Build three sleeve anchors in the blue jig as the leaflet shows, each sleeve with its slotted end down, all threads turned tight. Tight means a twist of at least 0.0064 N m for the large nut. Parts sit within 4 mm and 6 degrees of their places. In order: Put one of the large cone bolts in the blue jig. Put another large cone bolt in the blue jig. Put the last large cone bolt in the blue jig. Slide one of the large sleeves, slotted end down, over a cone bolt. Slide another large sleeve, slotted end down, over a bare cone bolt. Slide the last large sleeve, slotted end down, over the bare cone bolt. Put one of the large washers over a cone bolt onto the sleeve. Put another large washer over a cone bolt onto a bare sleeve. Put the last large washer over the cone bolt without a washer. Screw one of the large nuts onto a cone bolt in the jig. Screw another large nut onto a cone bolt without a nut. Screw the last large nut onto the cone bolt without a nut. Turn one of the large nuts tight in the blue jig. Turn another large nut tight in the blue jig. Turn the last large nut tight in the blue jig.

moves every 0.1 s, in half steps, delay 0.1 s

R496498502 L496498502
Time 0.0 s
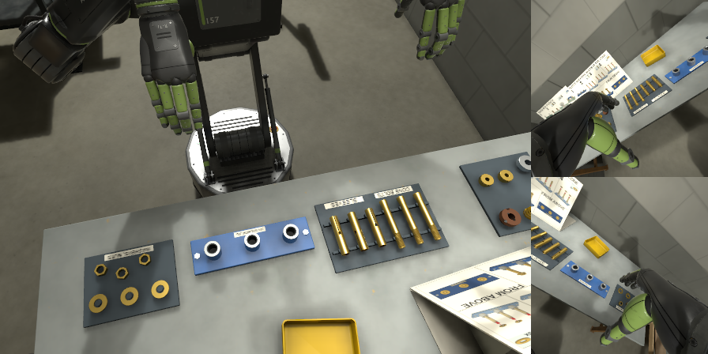C562 R469613348500600500522500402096t515488623i521606624m504606625r487607622l472604602e403610374 L571610388500600500478500598096t515512623i521394624m504394625r487393622l472396602e594582480

R497494501 L496492502
R499480502e500482500 L499480502e500482500
R498464503e500466500 L499464502e500466500
R498450503e502456501 L499450502e498456499
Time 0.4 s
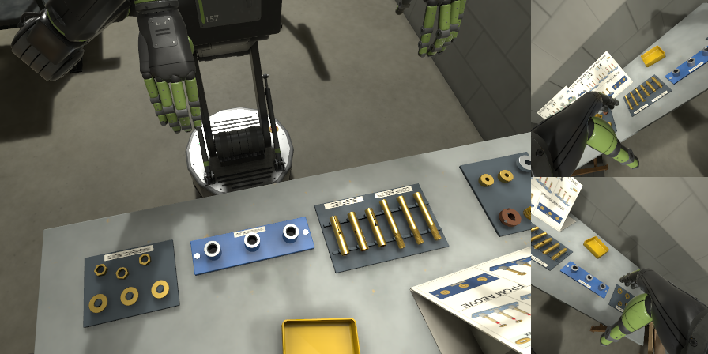C562 R469610348500600500522500402096t515488623i521606624m504606625r487607622l472604602e403609374 L571607388500600500478500598096t515512623i521394624m504394625r487393622l472396602e593581480

R497450501e503456499 L496448502e498456499
R499448502e503454499 L496448502e498454499
R498454503e500456500 L497454501e500456500
R496458502e497458501 L499458502e500458500
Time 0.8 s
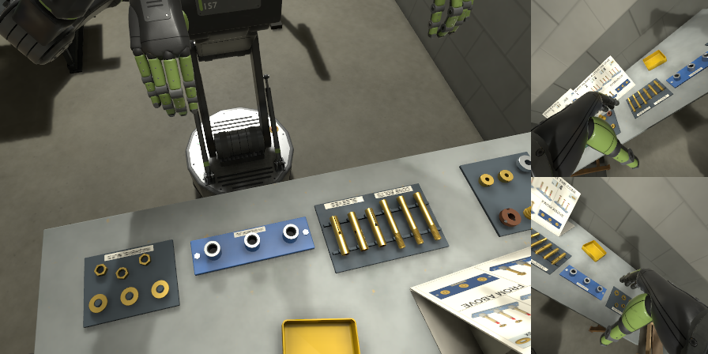C562 R469599348500600500522500402096t515488623i521606624m504606625r487607622l472604602e404599374 L571596388500600500478500598096t515512623i521394624m504394625r487393622l472396602e593571480

R496460502e497460501 L498460503e500460500
R496466502e498466499 L496466502e503464499
R498480503e497478498 L496480502e504474501
hold
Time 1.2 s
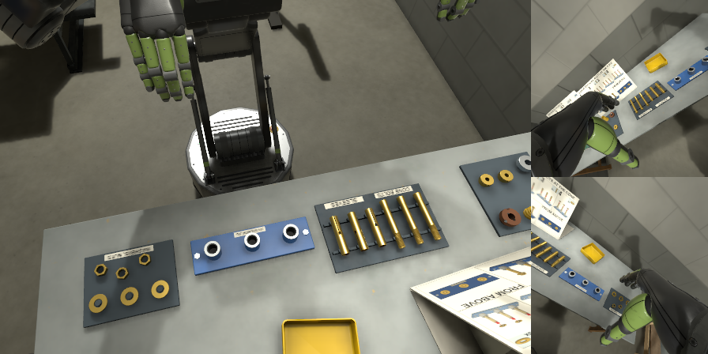C562 R469591348500600500522500402096t515488623i521606624m504606625r487607622l472604602e403590374 L571589388500600500478500598096t515512623i521394624m504394625r487393622l472396602e593563480

hold
R497498501 L498496503
hold
hold
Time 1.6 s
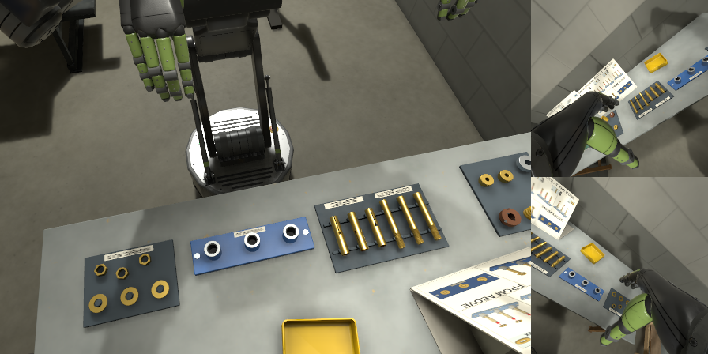C562 R469592348500600500522500402096t515488623i521606624m504606625r487607622l472604602e403589374 L571589388500600500478500598096t515512623i521394624m504394625r487393622l472396602e594562481

Lm500503500
Li498500500m500520498r500513502l500503502
Li496500500m500547483r501546492l502524507
Li495500500m502555459r502560468l506556494
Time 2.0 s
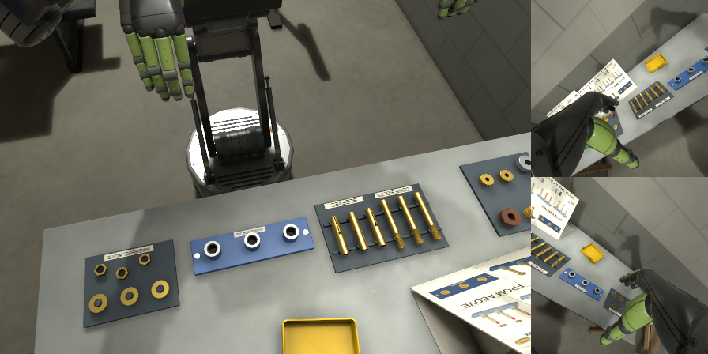C562 R469592348500600500522500402096t515488623i521606624m504606625r487607622l472604602e403589374 L571589388500600500478500598095t515512623i520394624m504409624r488403623l472398604e594561481

Lm502537455r502547450l507560465
Li498500500m502513469r502519457l504535454
Ll501507468
hold
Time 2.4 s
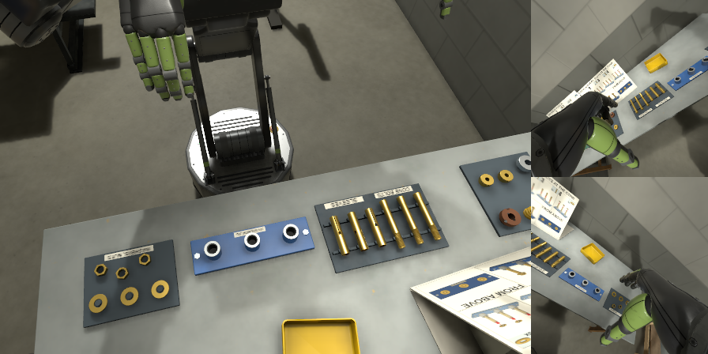C562 R469591348500600500522500402096t515488623i521606624m504606625r487607622l472604602e403589374 L571589388500600500478500598071t515512623i516395624m506456576r490460571l478463568e594561481

Lr500500497l501501497
L499498502l501500498
L507498504
L518500509501498503500
R498498503 L529502514499498504500l500500499e507516514
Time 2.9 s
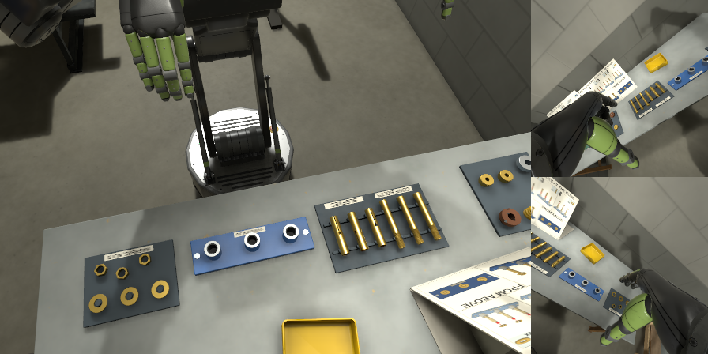C562 R469591348500600500522500402096t515488623i521606624m504606625r487607622l472604602e403589374 L572589389500600500478500598072t515512623i515394624m506456575r490460566l479461561e594562481

L541504518501498506500l500500499e510520521
L552510523502498508500e514530522
L560516526502498511500e518538524
L562524530501500513500e519546525
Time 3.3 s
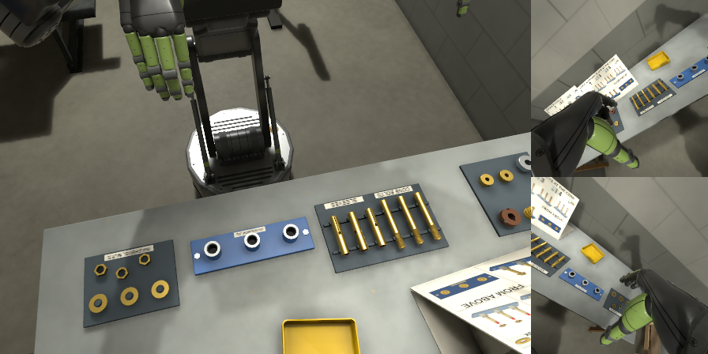C562 R469591348500600500522500402096t515488623i521606624m504606625r487607622l472604602e403589374 L581591392495600501476498597072t515512623i515394624m506456575r490460566l479461560e597567485

L562534530503502514500e520552523
L560546528503506517500e521560519
L557556526504510519500e520568513
L548566522503514521500e520574506
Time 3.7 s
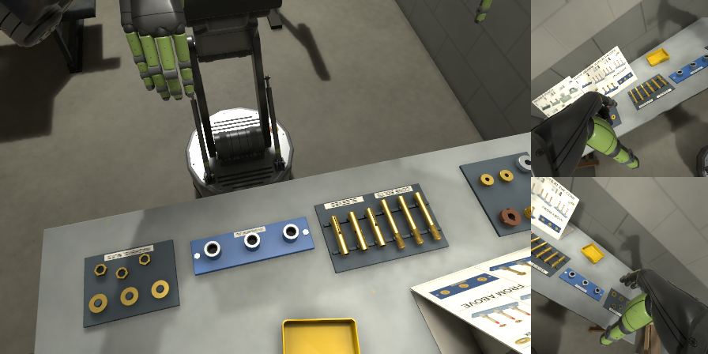C562 R469591348500600500522500402096t515488623i521606624m504606625r487607622l472604602e403589374 L594598398483599503479494597072t515512623i515394624m506456575r490460566l479461560e601579490

L535574516503518521500e518578498
L521580504501524520500e517578485
L504588493500530522500
Re503500499 L488588482498534521500e512578460
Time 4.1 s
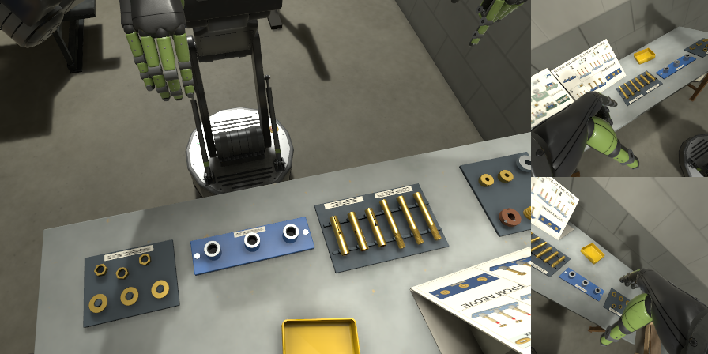C562 R469592348500600500522500402096t515488623i521606624m504606625r487607622l472604602e403590374 L602615401468594507494490599072t515512623i515394624m506456575r490460566l479461560e605597490

L473586472497538519500e510574449
L456578461496544517500e505568436
L441574455496548514500e499562422
L430564450492550512500e495550415
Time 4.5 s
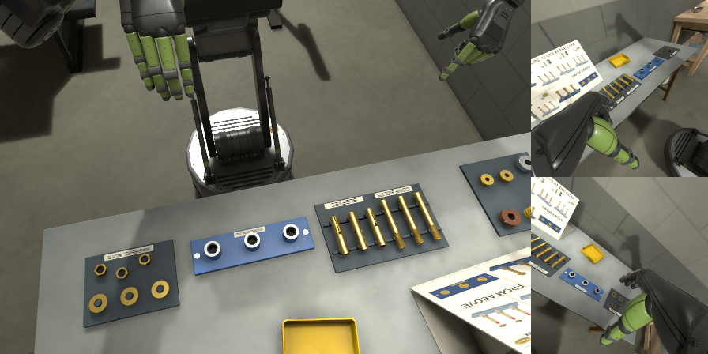C562 R469592348500600500522500402096t515488623i521606624m504606625r487607622l472604602e403590374 L597634395457589516523493597072t515512623i515394624m506456575r490460566l479461560e607613479

L425554450492552509500e490536414
L421544449491552506500e486524409
L420532451491552503500e482512408
L422522455491550499500e477502412
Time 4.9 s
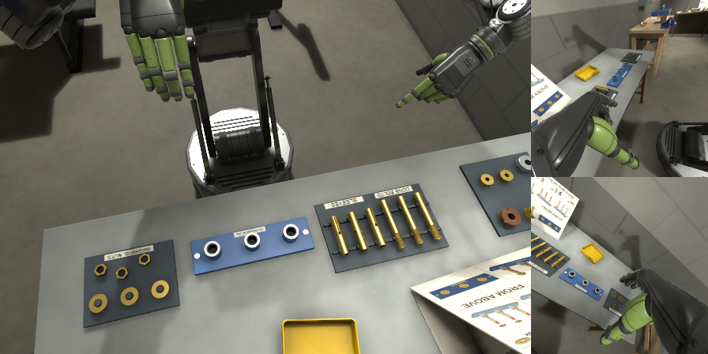C562 R469592348500600500522500402096t515488623i521606624m504606625r487607622l472604602e403590374 L582646384459587528559502581072t515512623i515394624m506456575r490460566l479461560e605621461

L426516460491546496500e475494416
L432508464489544495500e474486425
L441504470490540493500e474482432
L447500474493536493500e473478436
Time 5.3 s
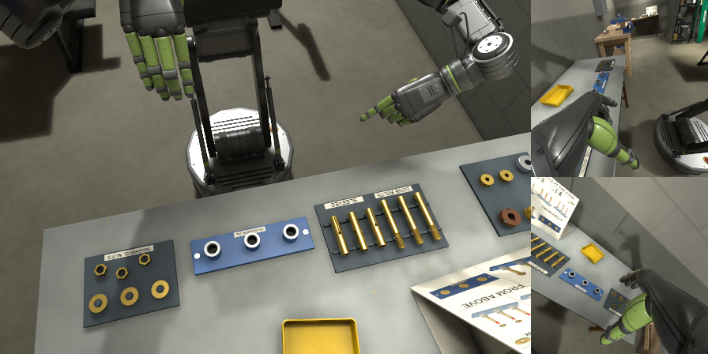C562 R469591348500600500522500402096t515488623i521606624m504606625r487607622l472604602e403590374 L567650375472590534584505554072t515512623i515394624m506456575r490460566l479461560e600620443

L454498479493532493500e475476444
L463496483493528493500e477476456
L473494487494522494500e478480461
L478494490496518495500e481482471
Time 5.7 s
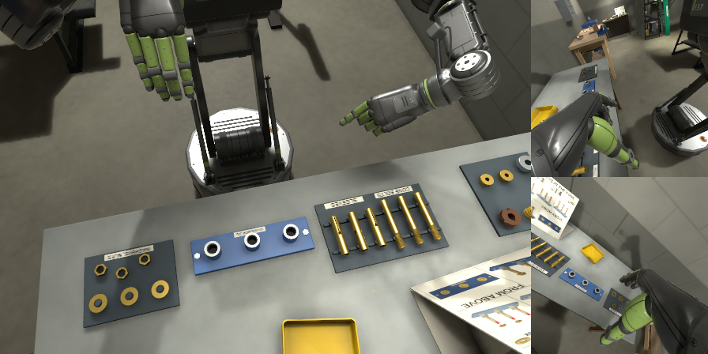C562 R469592348500600500522500402096t515488623i521606624m504606625r487607622l472604602e403590374 L558651370486593535595502532072t515512623i515394624m506456575r490460566l479461560e595615431

L483496493496512495500e486488478
L489496498498508496500e490494486
L496496499498504499500
L499498502
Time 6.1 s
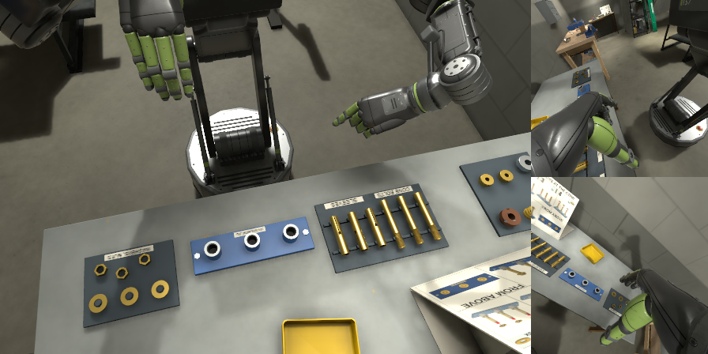C562 R469591348500600500522500402096t515488623i521606624m504606625r487607622l472604602e403589374 L555650367493594534598500522072t515512623i515394624m506456575r490460566l479461560e593612427

hold
hold
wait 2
L498498503
L497496505
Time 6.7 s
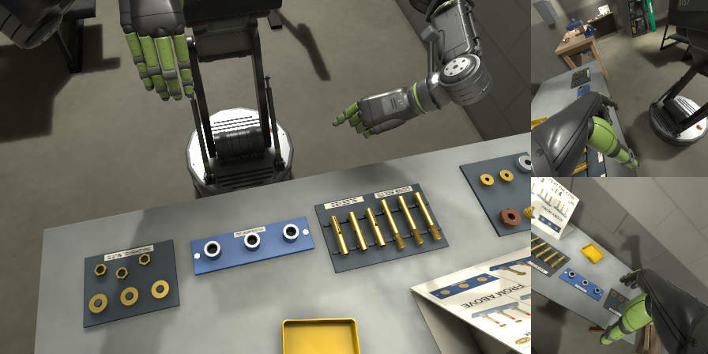C562 R469591348500600500522500402096t515488623i521606624m504606625r487607622l472604602e403590374 L555650367493594534598500521072t515512623i515394624m506456575r490460566l479461560e593612427

hold
hold
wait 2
Ri498500500m500487500r500495501
Ri496500500m500461491r500472499l501485506
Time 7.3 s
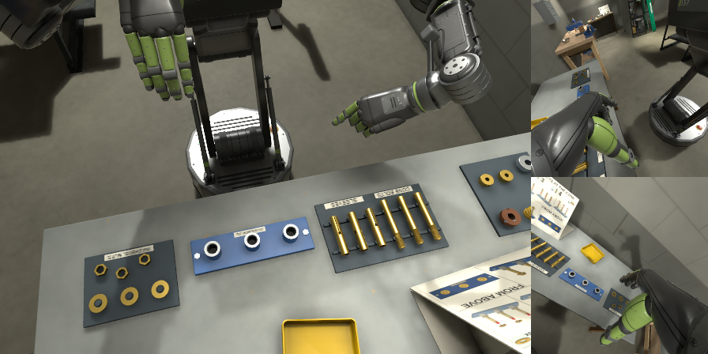C562 R469591348500600500522500402096t515488623i521606624m504606625r487607622l472604602e403590374 L555650368493594534598500521072t515512623i515394624m506456575r490460566l479461560e593612427

Ri495500500m501444468r501440477l505454502
Rm502456454r502443452l507438477
Ri498500500m502480462r506470449l506455454
Rm501495481r502494471l504484459
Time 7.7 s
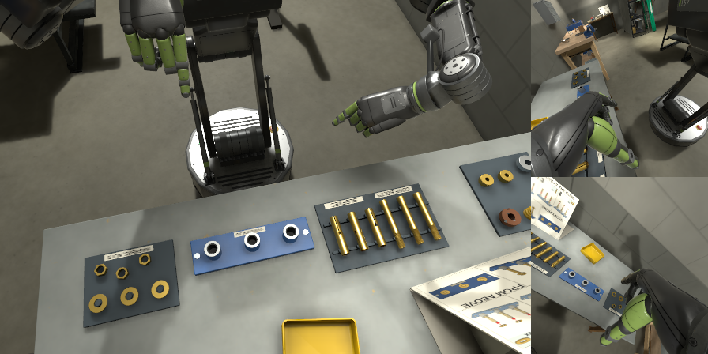C562 R469591348500600500522500402072t515488623i516604624m505545586r490541586l477544592e403590374 L555650368493594534598500521072t515512623i515394624m506456575r490460566l479461560e593612427

Rr500500490
Rr500500497l501500495
Rm500500499l501501498 B502500500
B508501500
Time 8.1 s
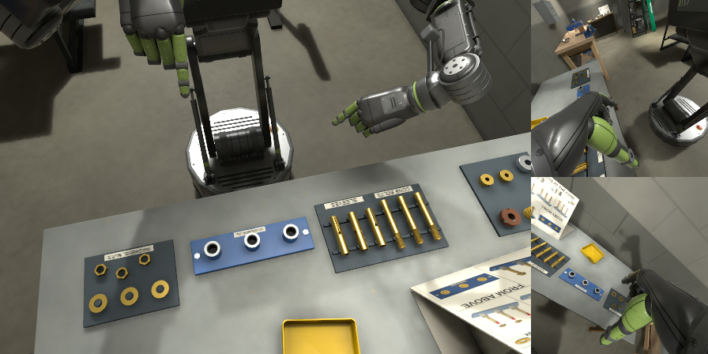C562 R469591348500600500522500402072t515488623i515606624m506543575r490540567l479538561e403590374 L555650368493594534598500521072t515512623i515394624m506456575r490460566l479461560e593612427

B518503500
B528506501
B537507501
B544508501
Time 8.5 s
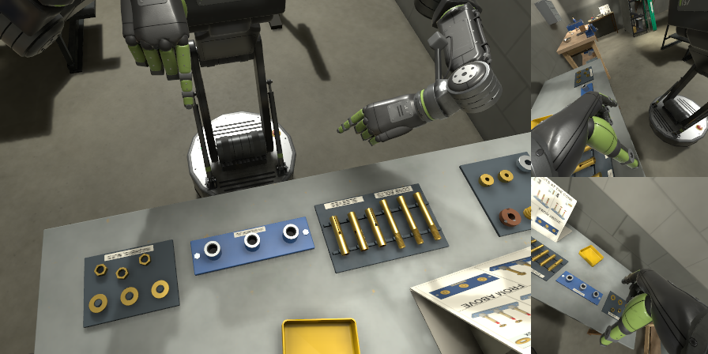C562 R472591341500600500522500402072t515488623i515606624m506543574r490540566l479539560e406590367 L558649360493594533598500522072t515512623i515394624m506456575r490460566l479461560e595612420

B548509501
B550509502
B549509502
B546509501
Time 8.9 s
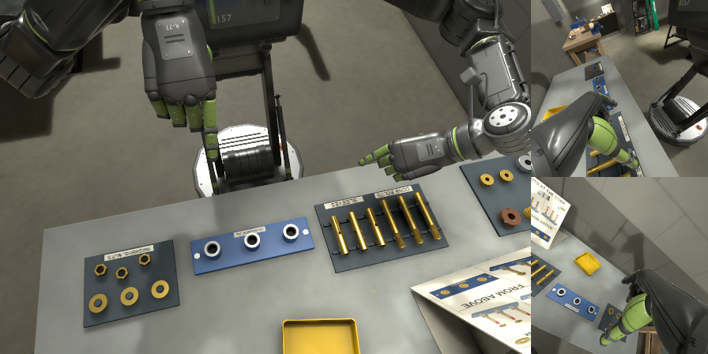C562 R482592320500600500523500403072t515488623i515606624m506543574r490540566l479539560e415590348 L568650340493594534598500522072t515512623i515394624m506456575r490460566l479461560e603612402

B540508500
L497496505 B533506501
B524504501
B514502500
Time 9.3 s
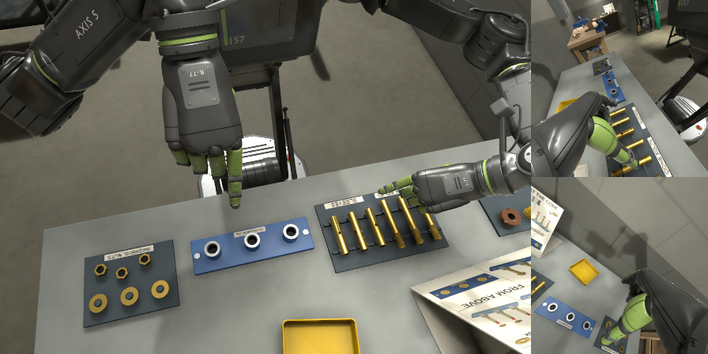C562 R489592304500600500523500403072t515488623i515606624m506543574r490540566l479539560e422590331 L575650325492594534597500522072t515512623i515394624m506456575r490460566l479461560e611612387

hold
hold
hold
hold
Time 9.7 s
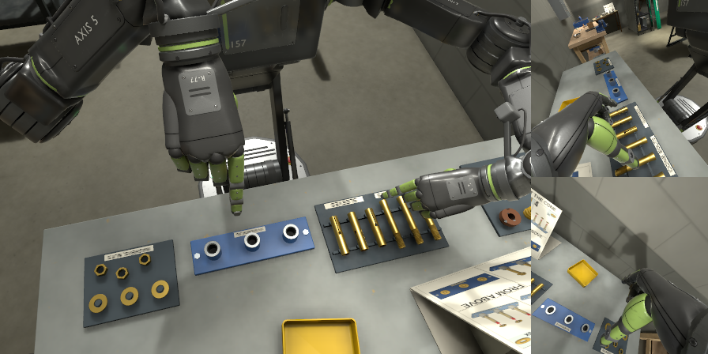C562 R489591304500600500523500403072t515488623i515606624m506543574r490540566l479539560e423589328 L575650324493594533597500522072t515512623i515394624m506456575r490460566l479461560e613612383

hold
hold
hold
hold
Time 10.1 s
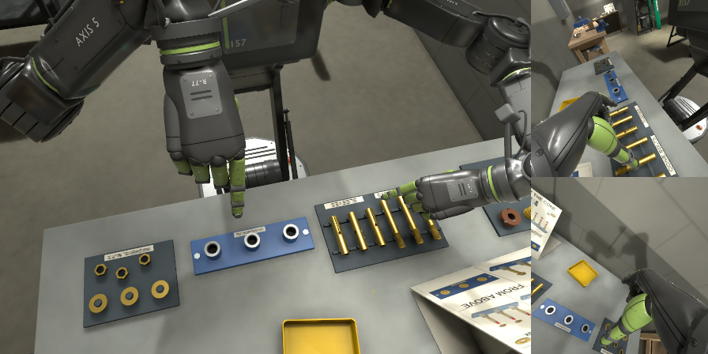C562 R489592303500600500523500403072t515488623i515606624m506543574r490540566l479539560e423590328 L575650323492594534598500522072t515512623i515394624m506456575r490460566l479461560e612612383

hold
hold
R471530500500488500500t500510502i500490502e448512513 L503540495t500490502i500510502
R445562499500474500500t500512502i500489502e404534525 L509582487t500488502i500511502
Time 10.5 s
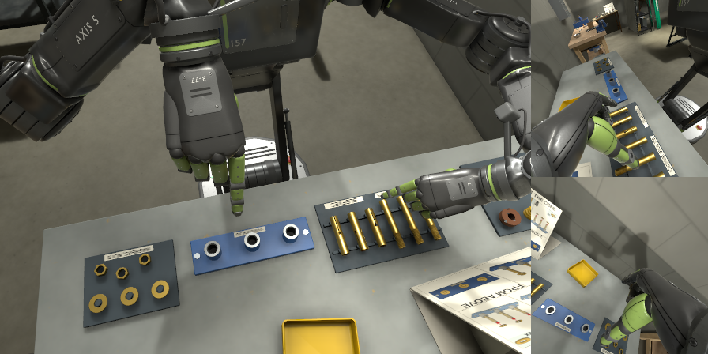C562 R489592303500600500524500403071t515488623i515605624m506543574r490540566l479539560e423590328 L575650323492594533598500522071t515512623i515395624m506456575r490460566l479461560e612612383

R428576500500468500500t500514501i500487501e394556533 L506598487t500486501i500513501
R427574502501468498500t500510500i500489500 L502590489t500490500i500511500
R428574503501470498500t500508499i500490499 L502584497t500492499i500510499
R432570505500470500500t500509499i500491499 L502566501t500491500i500510500
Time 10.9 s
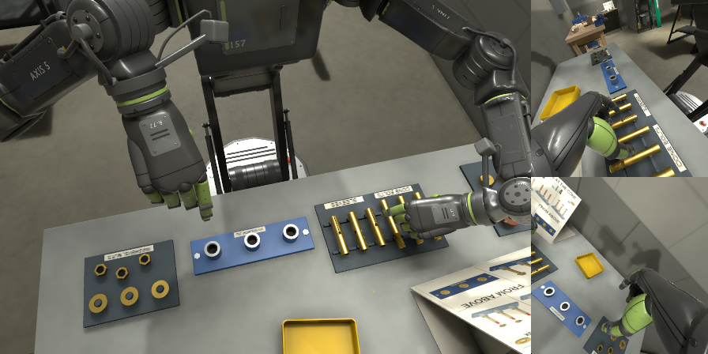C562 R474609303500600500545500411046t515505625i515587626m506543574r490540566l479539560e402600335 L577671320492594534598500522046t515495625i515413626m506456575r490460566l479461560e609620381

R432572505500468500500t500504500i500496500r500500499l500500499 L501538503t500490500i500512500
R431572502500468500500t501517499i501484499m500500497r500500497l500500498 L501512503t500490500i500512500
R432572500500470500500t500504500i500495500m500500499r499500500l500499500 Lt500491500i500512500
R433572499500470500500t501514498i501487498m500500498r500500499l500500499 Lt500491500i500505500
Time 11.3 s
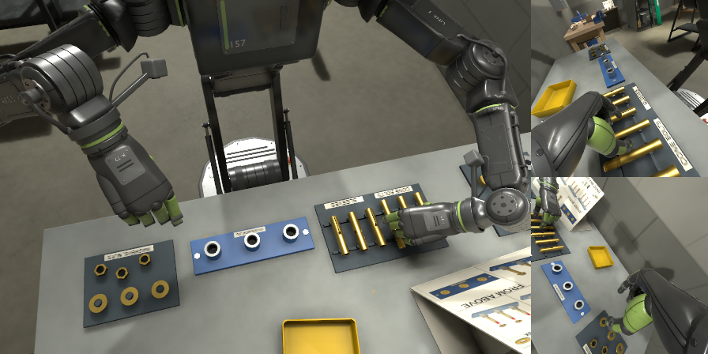C562 R460624303500600500565500424026t516518624i516574625m506544573r490540565l479539559e385611348 L577679320493594534598500522027t515484625i515427626m506456575r490460566l479461560e608624380

R435570500500470500500t499494500i499508500m500500502r500500501l500500501 Lt500498500
R438570502500470500500i499508501r500500501 Lt501492498i501511497m500500499r500499499l500500499
R437572504500468500500 Lt500495500i500502500m500500499r500499500
R435572504500468500500 Lt500491498i500508498m500500499r500500499
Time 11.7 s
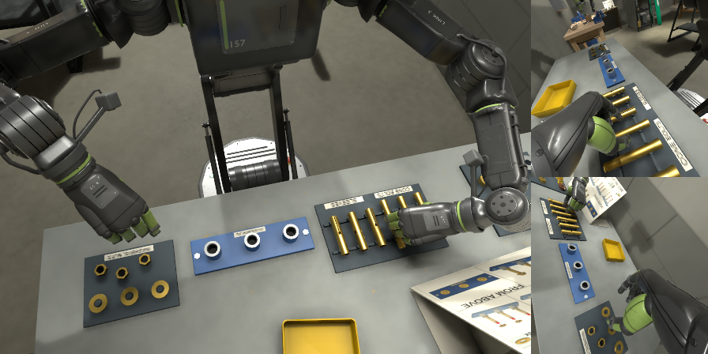C562 R446640303500600500580500440031t515515624i515579625m506543574r490540566l479539559e374614363 L577679320493594534597500522014t516475624i516436624m506456574r490460566l478461560e608624380

R432574505500468500500 Lt499500500i499496501m500500501r500500501
R430576504500468500500 Lm500500501
R433576503500470500500 Lt500503501
R438570502500472500500
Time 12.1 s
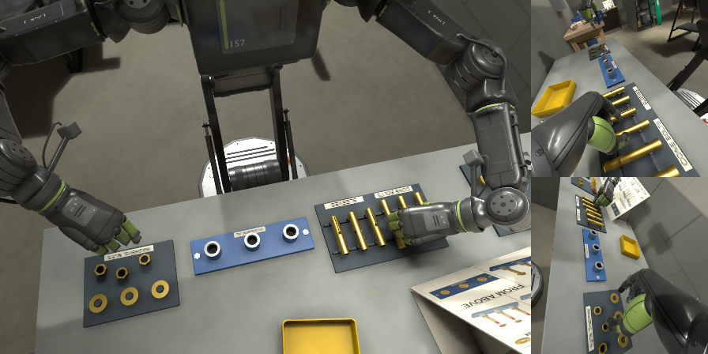C562 R431657303500600501592500461034t515513624i515580626m506543574r490540566l479539560e368613372 L577679320493594533597500522013t515473624i515434625m506456574r490460566l478461559e608624380

R460544502497482501500
R486514503499492502500
hold
R503494502500500500500
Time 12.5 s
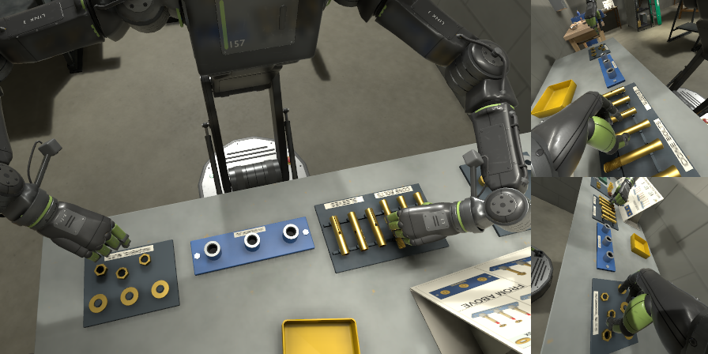C562 R424665303500600500596500471034t515513624i515580626m506543574r490540566l479539560e368613374 L577679320493594534598500522014t515474624i515433625m506456575r490460567l478461559e608624380

R503496502
hold
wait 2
R502496504 L503498502
R502494504
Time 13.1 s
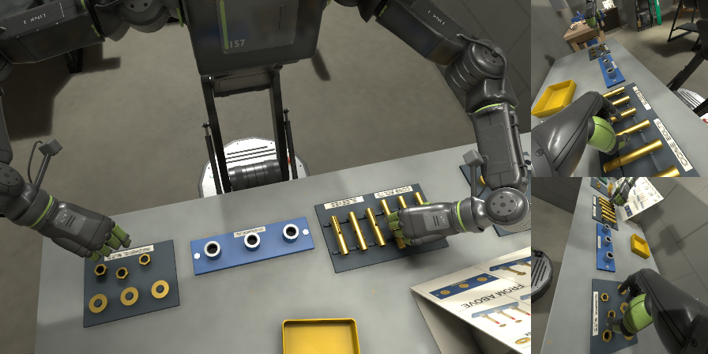C562 R424665303500600500596500471034t515513624i515580626m506543574r490540566l479539560e368613374 L577679320493594534598500522014t515474624i515433625m506456575r490460567l478461559e608624380

hold
hold
hold
L501520498
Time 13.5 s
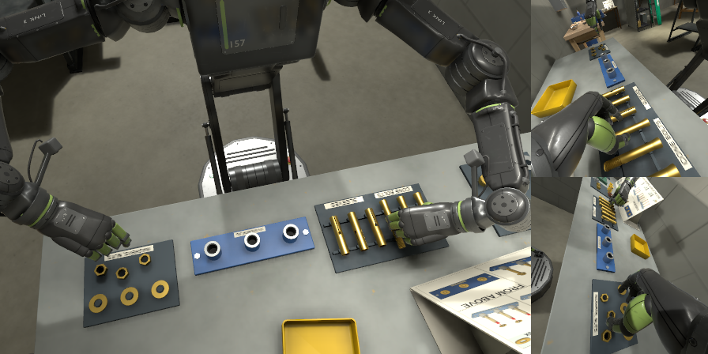C562 R424665303500600500596500471034t515513624i515580626m506543574r490540566l479539560e368613374 L577679320493594534597500522014t515474624i515433625m506456575r490460567l478461559e608624380

L502540494e481512485
L501544496e481512485
L501530498
L501516503
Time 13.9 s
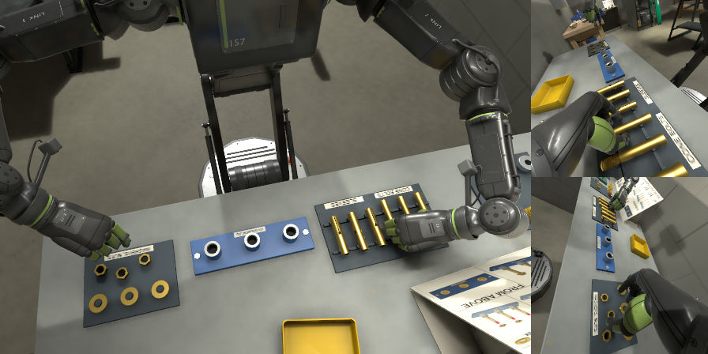C562 R424665303500600500596500471034t515513624i515580626m506543574r490540566l479539560e368612374 L577686319493594534598500522014t515474624i515433625m506456575r490460567l478461559e605626378

hold
L501498503
hold
Lt500495500i500504500
hold
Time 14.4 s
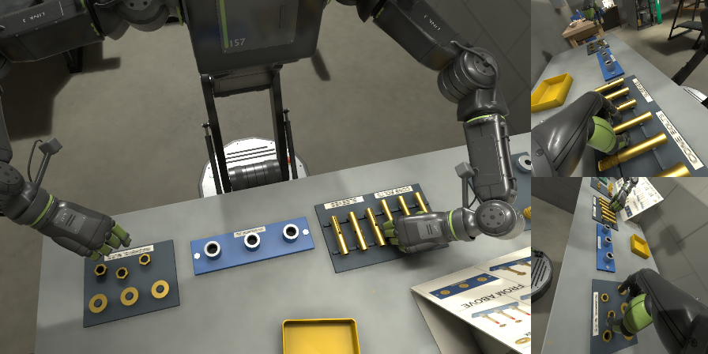C562 R424665303500600500596500471034t515513624i515580626m506543574r490540566l479539560e368612374 L577687319493594534597500522014t515474624i515433625m506456575r490460567l478461559e605627378

Lt500495500i500505500
Lt500496500i501505500
Lt500496500i501505500
Lt500501500i501505500
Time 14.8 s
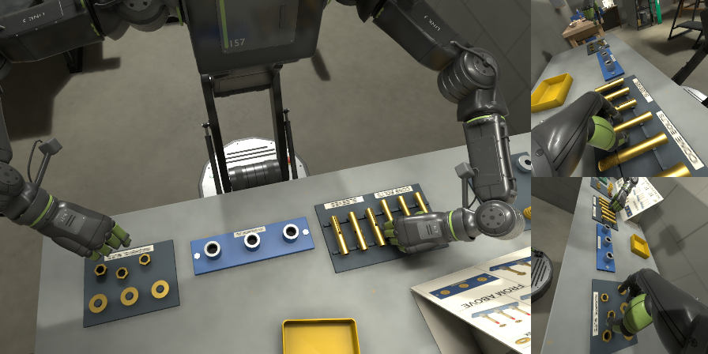C562 R424665303500600500596500471034t515513624i515580626m506543574r490540566l479539560e368612374 L577687319493594534598500522006t515469624i516439625m506456574r490460567l478461559e605627378

Lt500498499i500502499r500500499
Lt500493498i500506498m500500498r500500498
Lt501488497i501509497m500500497r500500497l501500497
Lt501488497i502510497m500500497r500500497
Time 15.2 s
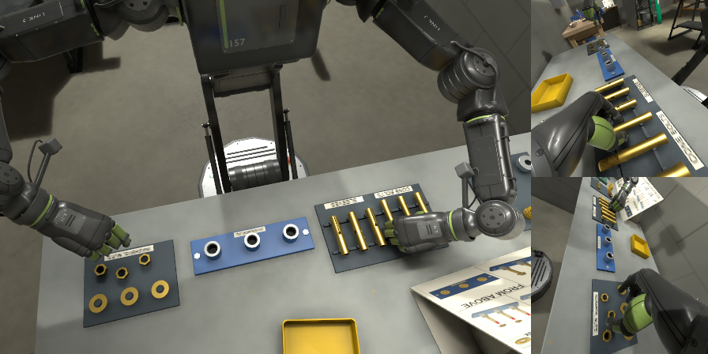C562 R424665303500600500596500471034t515513624i515580626m506543574r490540566l479539560e368612374 L577687319493594534598500522004t515468624i516441625m506456574r490460566l478461559e605627378

Lt501488497i502511497m500500497r500500497
L501496503i502511496m500500497r500500497l501499497
L501488503m500500497r500500497
L501474503497502501500m500500497r500500497l500499498
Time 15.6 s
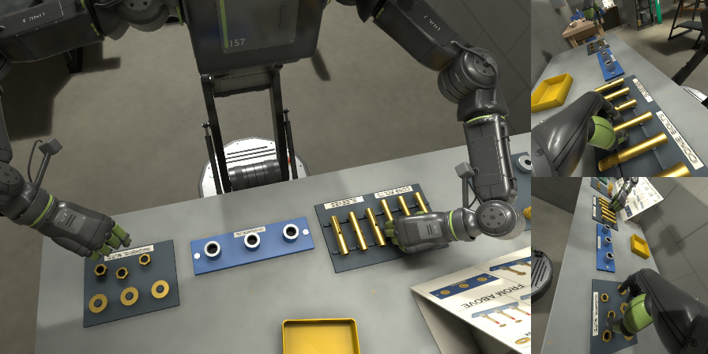C562 R424665303500600500596500471034t515513624i515580626m506543574r490540566l479539560e368612374 L577687319493594534597500522003t515467624i516441626m507456570r490460562l479461556e605627378

L501452503493500500500m500500497r500499497l500500498
L498436503488500497500
L484436502482500495500m500500497r500499498l500499498
L464448500477498494500
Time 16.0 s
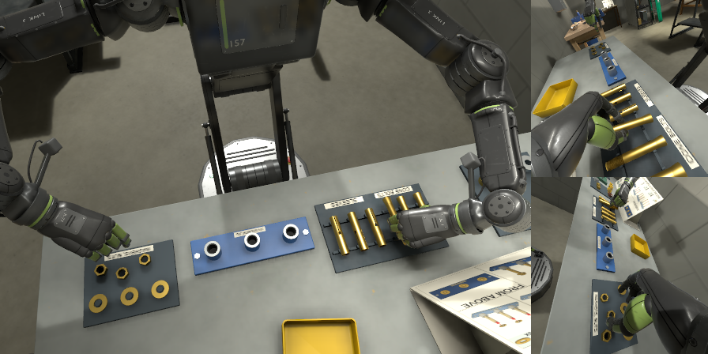C562 R424665303500600500596500471034t515513624i515580626m506543574r490540566l479539560e368612374 L577679319494596529598500522003t515467624i516442625m507456566r490459558l479460553e609624381

L442466497474498492500
L424478495470498492500t502488496m500499498r499499499l500499499e513488516
L412484494467498492500e509490511
L411484496466498494500e505494503
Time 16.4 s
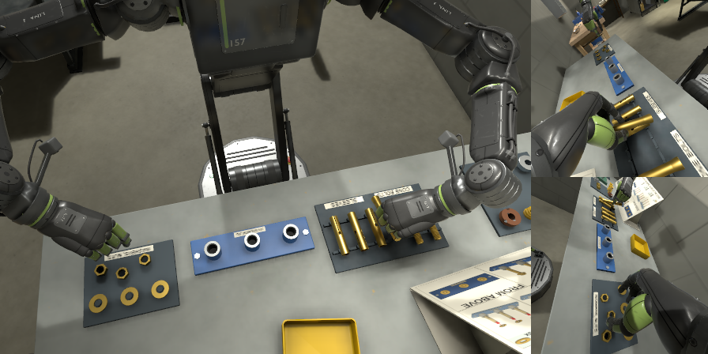C562 R424665303500600500596500471034t515513624i515580626m506543574r490540566l479539560e368612374 L566671317500600510597498523003t515467624i516442625m507455564r490458557l478459551e613620386

L411486496466498494500
L410486498465498491500
L411484496465498491500
L414486495464498493500
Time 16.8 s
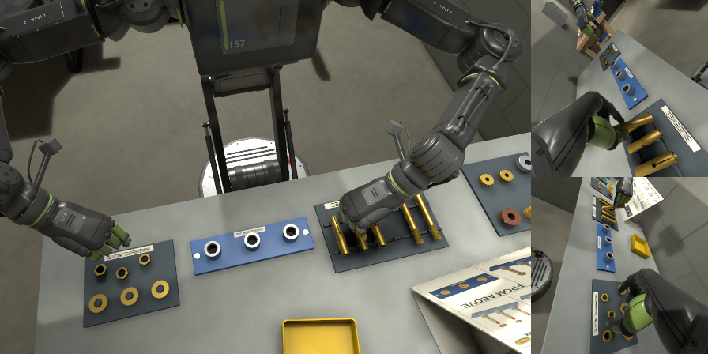C562 R424665303500600500596500471034t515513624i515580626m506543574r490540566l479539560e368613374 L546669315506599484597498525003t515466624i516441625m507455563r490458556l478458551e613619385

L413488497465500491500
L413488497465500491500
R502498504 L411488496465498491500
L411490496465498491500
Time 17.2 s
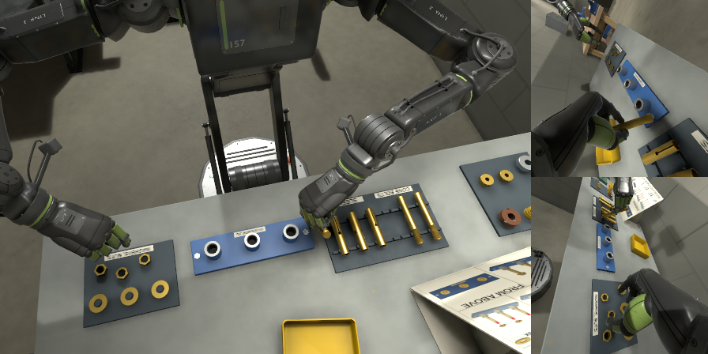C562 R424665303500600500596500471034t515513624i515580626m506543574r490540566l479539560e368613374 L527666312513591460596497526003t515466624i516441625m507455563r490458556l478458551e607620378

L412490494465498491500
L414488495464498493500
L414486495464498493500
L413486497463498490500
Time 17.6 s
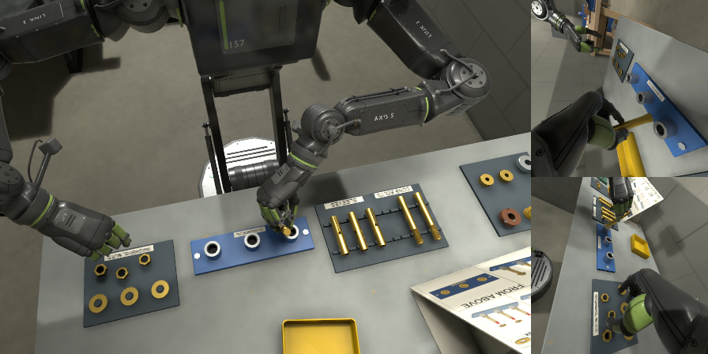C562 R424665303500600500596500471034t515513624i515580626m506543574r490540566l479539560e368613374 L508664310520577439596498528003t515466624i516441625m507455563r490458556l478458551e594627368

L412488494463498490500
L413490493465498491500
L416492492465498491500e409520475
L421492493465498491500e410516480
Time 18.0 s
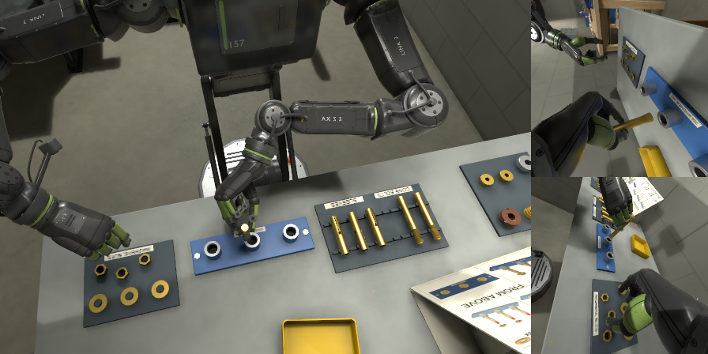C562 R424665303500600500596500471034t515513624i515580626m506543574r490540566l479539560e368613374 L489661307525557422595499530003t516466624i516441625m507455563r490458556l478458551e575635360

L431498495470500492500
L446508498476500493500e436532503
L468520500485500497500e461544515
L489532505e483540518
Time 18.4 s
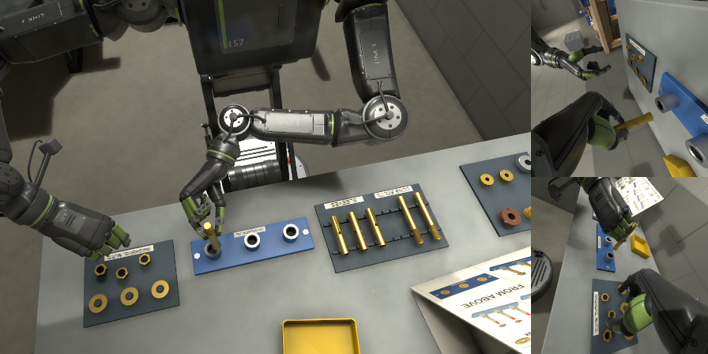C562 R424665303500600500596500471034t515513624i515580626m506543574r490540566l479539560e368613374 L474661305529537412595500531003t516466624i516441625m507455563r490458556l478458551e559639357

L502522504
L503506502
hold
hold
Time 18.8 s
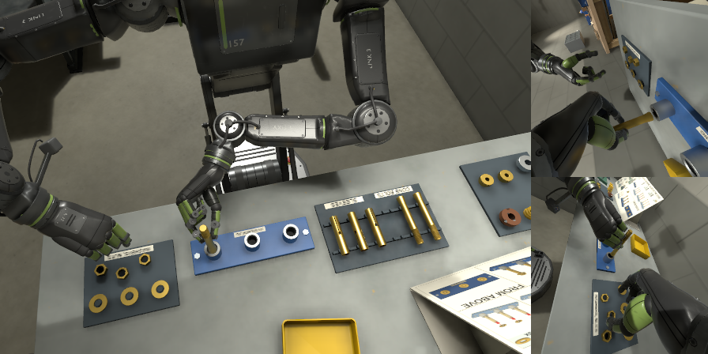C562 R424665303500600500596500471034t515513624i515580626m506543574r490540566l479539560e368613374 L472665305529535411595501531003t516466624i517441625m507455563r490458556l478458551e557644360

L501498503502500501500
L501498506505500503500
L502498504507500504500
L503498502508500503500
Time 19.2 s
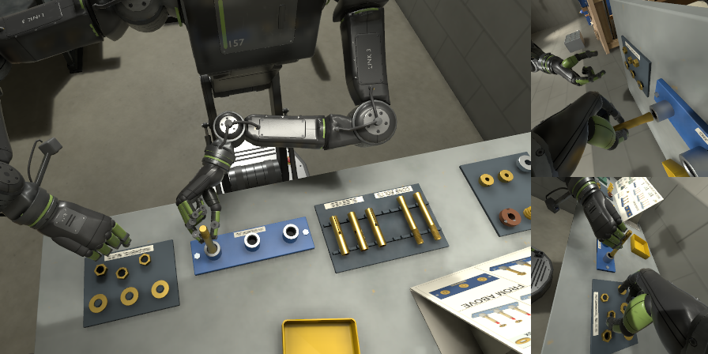C562 R424665303500600500596500471034t515513624i515580626m506543574r490540566l479539560e368613374 L472666305529537412595501531003t516466624i517441625m507455563r490458556l478458551e557645360

L502502501
L501504503502500501500
L501508503
L502508504
